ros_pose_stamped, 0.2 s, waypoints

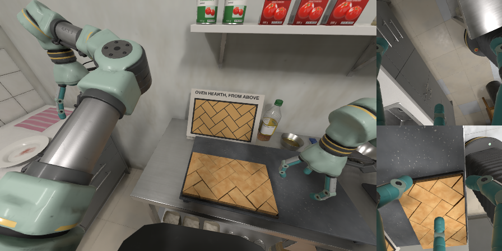R 391 -316 224, 0 0 -100, -71 70 0, 82, tips 0 -50 147, 42 24 147, -42 25 147. L 485 433 380, 0 0 -100, 0 -100 0, 142, tips 0 82 147, 71 -41 147, -71 -41 147. Base. Camera 112 11 631, 77 11 -63, 14 -99 0
right_pose: {position: {x: 0.3906, y: -0.3159, z: 0.2238}, orientation: {x: -0.385, y: 0.923, z: 0.001, w: 0.000}}
right_gripper: {position: 0.0823}
right_thumb: {thumb_x: 0.0000, thumb_y: -0.0496, thumb_z: 0.1468}
right_index: {index_x: 0.0422, index_y: 0.0245, index_z: 0.1472}
right_middle: {middle_x: -0.0424, middle_y: 0.0246, middle_z: 0.1467}
left_pose: {position: {x: 0.4852, y: 0.4331, z: 0.3795}, orientation: {x: -1.000, y: 0.000, z: 0.001, w: 0.000}}
left_gripper: {position: 0.1421}
left_thumb: {thumb_x: 0.0000, thumb_y: 0.0820, thumb_z: 0.1466}
left_index: {index_x: 0.0711, index_y: -0.0410, index_z: 0.1465}
left_middle: {middle_x: -0.0711, middle_y: -0.0410, middle_z: 0.1465}
base: {forward: 0.0000, left: 0.0000, turn_left: 0.000}

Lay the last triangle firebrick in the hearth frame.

right_pose: {position: {x: 0.4022, y: -0.3350, z: 0.2404}, orientation: {x: -0.435, y: 0.900, z: 0.002, w: 0.000}}
right_gripper: {position: 0.0933}
right_thumb: {thumb_x: 0.0000, thumb_y: -0.0566, thumb_z: 0.1469}
right_index: {index_x: 0.0496, index_y: 0.0282, index_z: 0.1468}
right_middle: {middle_x: -0.0492, middle_y: 0.0283, middle_z: 0.1467}
left_pose: {position: {x: 0.4851, y: 0.4341, z: 0.3792}, orientation: {x: -1.000, y: 0.000, z: 0.001, w: 0.000}}
base: {forward: 0.0000, left: 0.0000, turn_left: -0.002}
